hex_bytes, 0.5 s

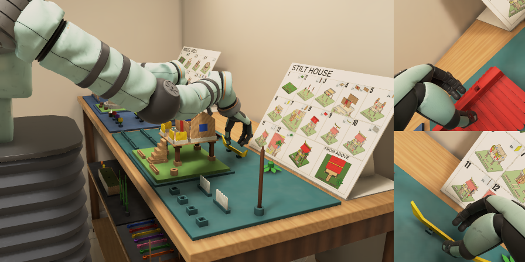R 114 338 1045, -16 98 14, 91 9 41, 26, tips 13 20 104, 18 59 105, 4 59 105. L 16 331 1241, 4 100 2, -88 4 -47, 31, tips 13 -18 105, 18 -62 105, 4 -61 106. Base. Camera 388, 0 28 96, 100 0 0

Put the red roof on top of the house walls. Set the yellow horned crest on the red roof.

7E180C8DF81C80A805BB58028077FE8007E08008007E98017E77FB7FF800800800B708017DB7FB8008287FE8008147F0800800800
